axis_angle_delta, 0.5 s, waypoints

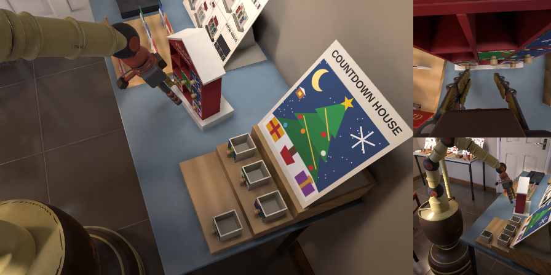R 588 303 861, 36 7 -93, 20 -98 0, 61. Base. Camera 474 -325 1639, 18 48 -86, 94 -35 0

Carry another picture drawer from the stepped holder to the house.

position: -0.6 -4.8 1.2; rotation: -0.03 -0.03 -1.00 1.0
